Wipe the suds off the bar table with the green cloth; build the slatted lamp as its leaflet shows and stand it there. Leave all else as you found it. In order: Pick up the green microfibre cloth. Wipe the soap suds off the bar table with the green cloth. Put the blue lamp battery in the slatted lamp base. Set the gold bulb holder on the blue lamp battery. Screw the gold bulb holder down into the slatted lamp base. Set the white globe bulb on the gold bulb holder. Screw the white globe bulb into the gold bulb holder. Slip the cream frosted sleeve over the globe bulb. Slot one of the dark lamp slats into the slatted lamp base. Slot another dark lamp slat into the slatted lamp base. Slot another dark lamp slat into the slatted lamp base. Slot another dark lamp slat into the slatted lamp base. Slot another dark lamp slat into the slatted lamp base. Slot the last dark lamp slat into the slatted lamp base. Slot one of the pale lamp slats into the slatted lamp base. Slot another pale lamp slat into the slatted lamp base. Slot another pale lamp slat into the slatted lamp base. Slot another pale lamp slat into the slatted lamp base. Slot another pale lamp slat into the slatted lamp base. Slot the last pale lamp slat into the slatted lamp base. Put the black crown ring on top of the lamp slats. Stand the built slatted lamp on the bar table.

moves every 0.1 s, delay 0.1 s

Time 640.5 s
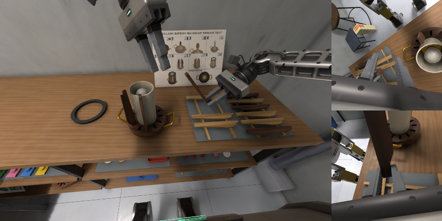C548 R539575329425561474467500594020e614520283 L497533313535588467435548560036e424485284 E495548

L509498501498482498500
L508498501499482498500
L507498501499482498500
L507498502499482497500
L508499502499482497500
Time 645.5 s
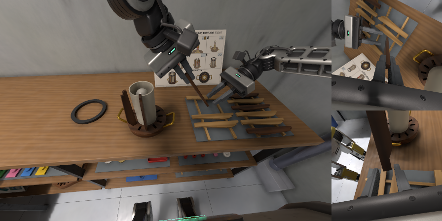C548 R545571331426562474467500594031e615519281 L517544321551584519420555474007e436469271 E495548

R512497496506487502500 L495494500495505517500
R509500494508484502500 L495494500495505516500e525498499
R508501494508484501500 L495494499496505516500
R509501493508484501500 L495493499496505517500
R509501494508483501500 L495493499496506517500e522507506
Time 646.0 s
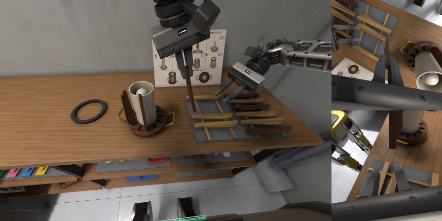C548 R551570328432564464444487582031e614519283 L514541321524597507405525479007e450469271 E495548

R509500494508483502500 L496494500495506516500e520511510
R509500494508484502500 L495494500496506515500e518512512
R510501494508484501500 L496497499498510510500e506510511
R510501494508484501500 L496500499500515504500
R509500495507484501500 L496502500500518500500
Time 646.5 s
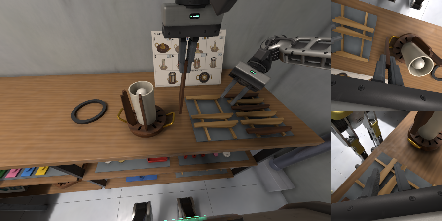C548 R556570325441567455425475561031e613519284 L512538320500600500400500491007e456473276 E495548

R509500495507483501500 L497502499500519499500
R509501494508483501500 L497501499500518500500
R510501494508484502500e500496499 L497501499500518500500
R510500495508484502500 L497502499500518500500
R510500495508484501500 L497502500500518500500
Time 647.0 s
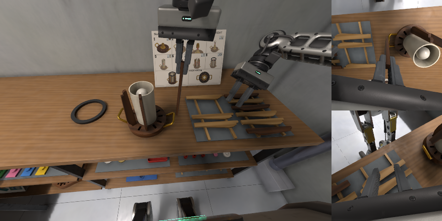C548 R561570322454573449411466531031e612518285 L510539320500600500403500525007e452475278 E495548

R510501495508484501500 L497501500500518500500
R510501495508484502500 L497501499500518500500
R510500496508484502500 L497501499500518500500
R509501496508484501500 L497502499499518500500
R509502496508484501500 L498502498500519500500
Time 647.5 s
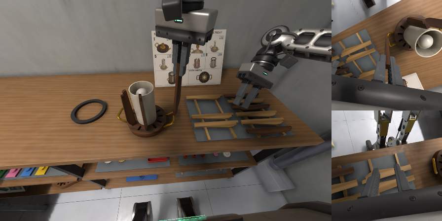C548 R567571320468580449408461497031e614517283 L508539320500600500418500557007e448477281 E495548

R509504496507483501500 L498503497500518500500
R509505496507483501500 L499503498500518500500
R509505496508484502500 L500503498500518500500e497502502
R509505497508484502500 L499502498500518500500
R509505497508484501500 L499502497500518500500
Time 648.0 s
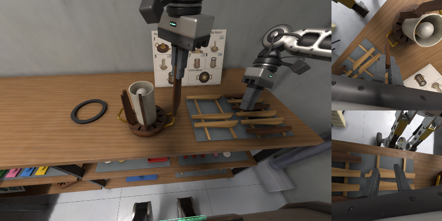C548 R572573318481586453415461463031e616518280 L508541319500600500442500581007e446479283 E495548

R508505497508484501500 L499503497500518500500
R508505497508484502500 L499503498500518500500
R508504497508484502500e506499490 L499502497500518500500
R508504497508484501500 L499502498500518500500
R508504497508484501500 L499502498500518500500
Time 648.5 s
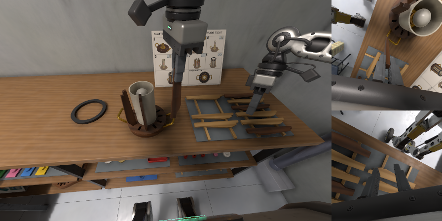C548 R577576316492593464435468431031e619518275 L507542317500600500476500597007e443482285 E495548

R508504497508484502500 L499503498499518500500
R508504498508484502500 L499502499499518500500
R508504498508484501500 L498501500500519500500
R509504498507484501500 L497501500500519500500e496502501
R509503498507484501500 L496501501500518500500
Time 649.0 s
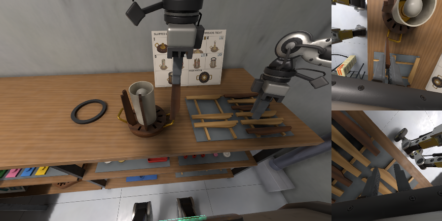C548 R581578315498597476457477413031e623521269 L507543317500600500508500600007e441484287 E495548

R508504498508484502500 L497501502500518500500
R507504498508484502500 L495502502500517500500
R508504498508484501500 L487504505500510500500
R508504498508484501500 L479507509
R507504498508484501500 L477510509
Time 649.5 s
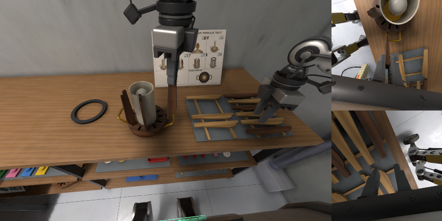C548 R586580314500600492490492401031e627525258 L502545318500600500537500593007e435487288 E495548

R506506498507485502500 L480511508500500500500
R504516498504490501500 L485510506
R501525499 L490508504
R500524500 L494507502
R500516500 L498505501
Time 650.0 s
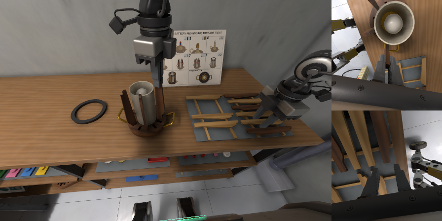C548 R588587313500600500508500400031e628528253 L494550322500600500537500593007e430489289 E495548

R500508500 L500503500
hold
hold
hold
L501502501500500499500
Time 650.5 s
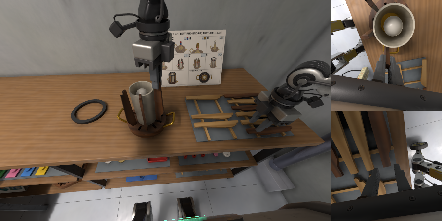C548 R588591313500600500508500400031e628528254 L493551322500600500537500593007e429490289 E495548

L501505501
L500506501499500499500
L499506501499500499500
hold
hold
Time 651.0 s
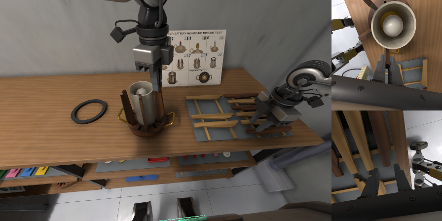C548 R588591313500600500508500400031e628528254 L493554322501600499537501593007e428492290 E495548

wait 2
L500501501500501499500
L500502501
L500504500
L500505500
L500505500
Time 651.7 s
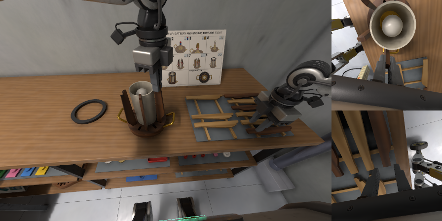C548 R588591313500600500508500400031e628528254 L493555322502600499538500592007e428493290 E495548

L500505500
L500500500
hold
hold
hold
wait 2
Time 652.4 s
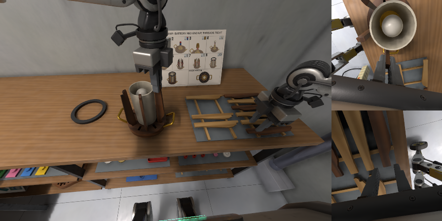C548 R588591313500600500508500400031e628528254 L493555322502600499538500592007e428493290 E495548

L500499500
L499498500
L498497500
L497498500
hold
hold
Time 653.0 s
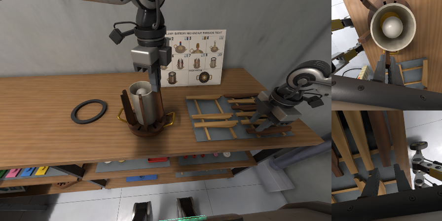C548 R588591313500600500508500400031e628528254 L492554322502600499538500592007e427492290 E495548

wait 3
L501501500
L501503500
L500505500
L500505500
L500504500
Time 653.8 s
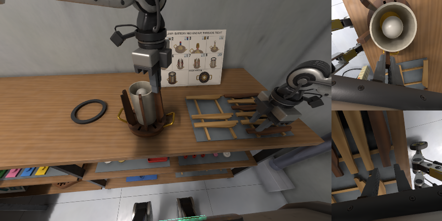C548 R588591313500600500508500400031e628528254 L492556322502600499538500592007e427493290 E495548

L501504500
L501505500
L500505500
L500504500
L500504500
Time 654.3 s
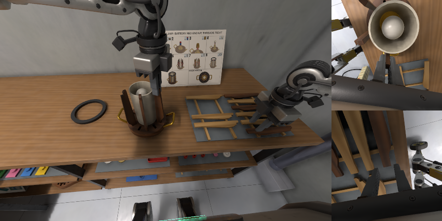C548 R588591313500600500508500400031e628528254 L493558322502600499538500592007e427494291 E495548

L500505500
L500505499
L500504499
L500504500
L500505500
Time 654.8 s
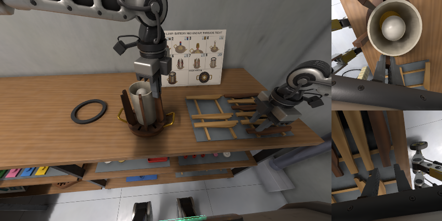C548 R588591313500600500508500400031e628528254 L492561322502600499538500592007e427495291 E495548

L500505500
L500500500
hold
hold
hold
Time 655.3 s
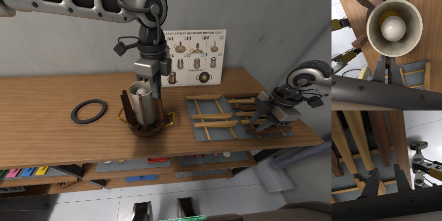C548 R588591313500600500508500400031e628528254 L492561322502600499538500592007e427495291 E495548

hold
hold
L501500500500500500515
L501500500500500500507
L500500500
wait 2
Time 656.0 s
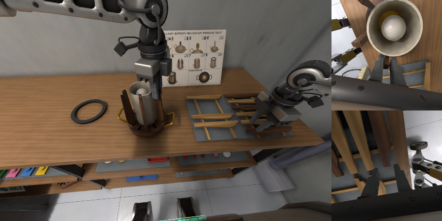C548 R588591313500600500508500400031e628528254 L493561322502600499538500592014e427495291 E495548

hold
R501503500 L500495500
R501507501 L499489500
R502512501 L499482500
R502516501 L500477500
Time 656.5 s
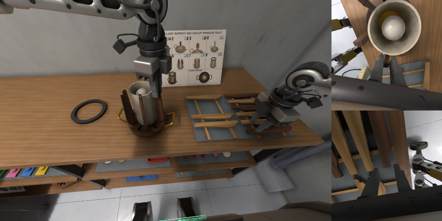C548 R588593314500600500508500400031e628528254 L492558322502600499538500592014e427494290 E495548

R501517501 L500475501
R501516501 L500478501
R501513500 L499487501
R500510500
R499505500
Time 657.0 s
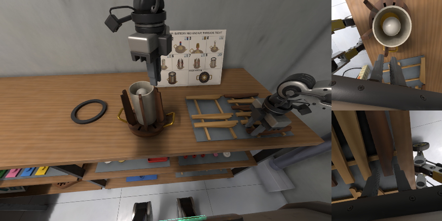C548 R589601314500600500508500400031e628529256 L492548323502600499538500592014e427491289 E495548

hold
hold
hold
R500500500500500500469
hold
hold
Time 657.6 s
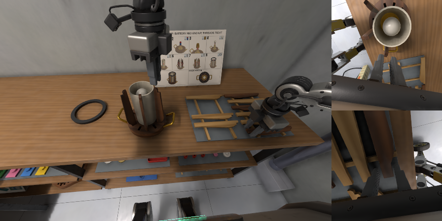C548 R588602314500600500508500400020e628529256 L492548323502600499538500592014e427491289 E495548

hold
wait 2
R501491499 L500498500499496502522
R500481499499500500500 L500496500499492504500
R496477501497504499500 L499494499498488503500
R491479503495510499500 L499494498496484502500
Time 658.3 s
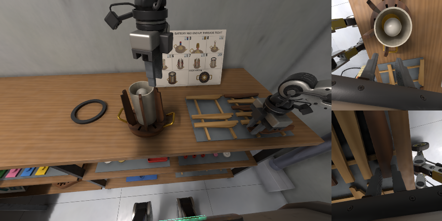C548 R589598314500600500508500400020e628529255 L492547323500600498533502594036e429490289 E495548

R487484504494514498500 L499494499495482501500
R485489504492516498500 L501493499495482501500
R485492504492517498500 L501493498495482500500e505495498
R484492504492517499500 L500493498495482500500
R484492504492516499500e489490523 L500492499495482500500
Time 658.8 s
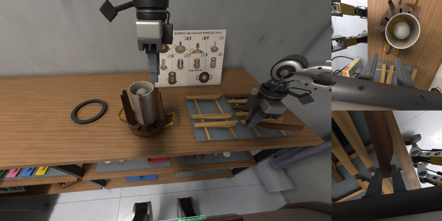C548 R581590315501599486479486403020e623525268 L492543322500599488497512599036e432487288 E495548

R484492505492516498500 L501493498495483499500
R484491505492517498500 L503494497495483499500
R483491504492517498500 L504495496495482499500
R483491504492517499500 L505495495495482498500
R483492504492517499500 L505495496495482498500
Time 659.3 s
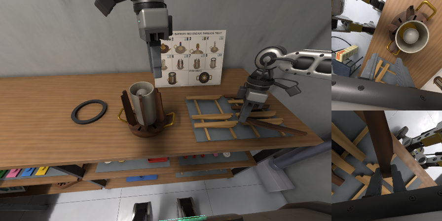C548 R573586318498596472452475416020e618522277 L493540320506598481468520593036e432487288 E495548

R483492504492517498500 L505495496495483498500
R483492504492517498500 L506495496496483497500
R483492505492517498500 L505495496496482497500
R483492505492517499500 L506495496496482497500
R485493504492517499500 L506496496496482496500e493495493
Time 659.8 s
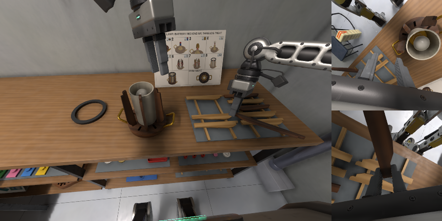C548 R563581320489590459425465444020e611520287 L496537318519595476438531572036e429486286 E495548

R488495503492517498500e491496509 L506495496497482496500
R490497502491516498500 L506494496497483496500
R491498502492516499500 L506494496497483496500
R493500501492517499500 L506495497497482496500
R493499501492517498500 L506495498498482495500
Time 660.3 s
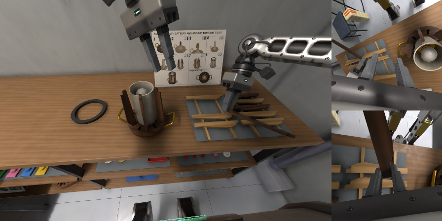C548 R556579321477584451411461476020e608519290 L500534316534592480421540546036e424483282 E495548

R493498502492517498500 L505495498498482495500
R493498502492517498500 L505495498498483495500
R493499502492517498500 L506497499499483495500
R492499502492517499500 L507499501499482495500
R492498502492517499500 L508500503499482495500
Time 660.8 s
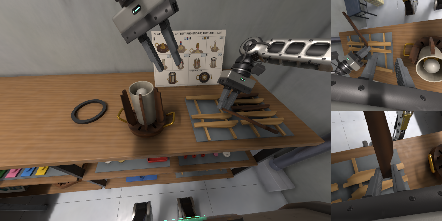C548 R553578322465578448407463508020e608520290 L502532315546588489414548520036e419480278 E495548

R492498503492517498500 L508501503500482495500
R492498503492517498500 L508501503500483495500
R492499503492517499500 L508501503500483495500e501488488
R493499503492517499500 L508501504501482495500
R493499503491517498500 L507502503501483495500
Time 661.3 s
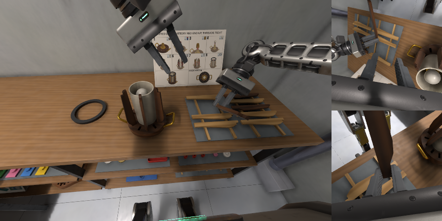C548 R548577324449571451416471546020e609522289 L507533317556582508418557488036e419474271 E495548

R493498503491517498500 L505501502501486496500
R492499503492517499500e503498497 L503501502501490497500
R493499503493516499500 L502500501501495499500
R493499504492516498500
R493499504492517498500 L500500500500500500500
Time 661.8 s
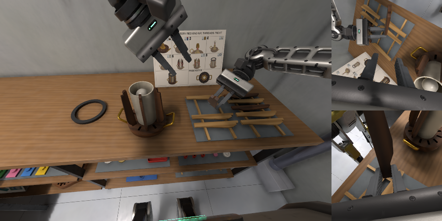C548 R544577325438566458432481571020e611522287 L509533318558579520425561474036e420471267 E495548

R493499503492517498500
R493498503492517499500
R493499504492517499500
R495500504494513499500
R496499502496509499500
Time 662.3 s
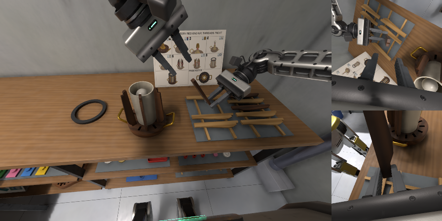C548 R540576328427562471461497592020e614522283 L509533318558579520425561474036e420471267 E495548

R498499501498505500500
R499500500499502500500
hold
R500500500
hold
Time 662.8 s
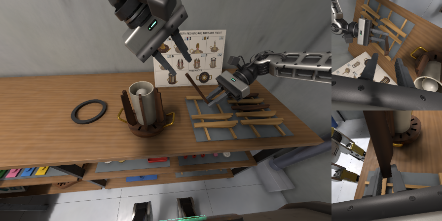C548 R539576328426562474467500594020e615522283 L509533318558579520425561474036e420471267 E495548

L503503501
L505507502
L508512504501499500500
L510515504
L511516503
L511515504500500501500
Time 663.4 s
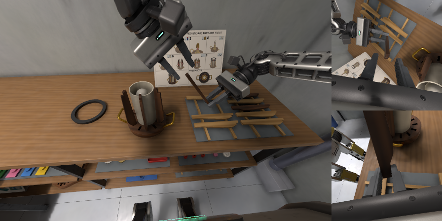C548 R539576328426562474467500594020e615522283 L513538319558579521425561474036e424471269 E495548

L509512503
L507509502500500500500
L504505501
hold
hold
